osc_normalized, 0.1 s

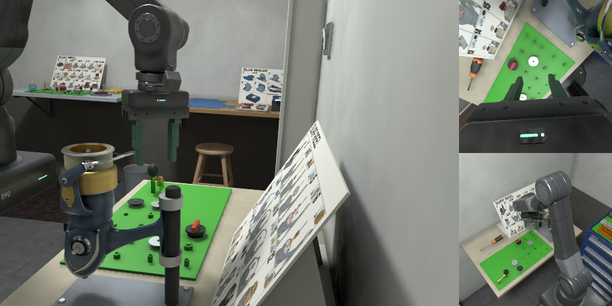R 519 -108 185, 0 -1 -100, -76 -65 1, 53. Base. Camera 747 -768 373, -13 96 -25, 99 15 5

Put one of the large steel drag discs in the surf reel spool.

[0.004, 0.007, -0.164, 0.000, 0.000, 0.000, 0.04, 0.000, 0.000, 0.000]
